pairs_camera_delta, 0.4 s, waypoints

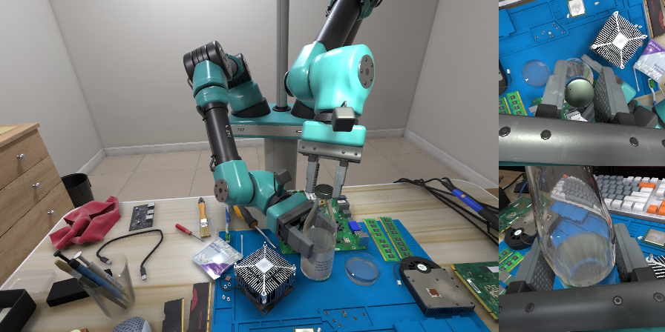R 132 138 492, 59 45 -67, -81 32 -50, 61. L 122 36 426, -17 99 0, -91 -16 38, 30. Camera 1205, -5 -87 -49

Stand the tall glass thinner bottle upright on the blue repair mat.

R: position x=+0 y=+0 z=+0 rotation rx=+0.1 ry=+0.2 rz=-0.4 grip=-10 | L: position x=-1 y=+2 z=+4 rotation rx=+1.1 ry=+17.8 rz=+9.8 grip=-30
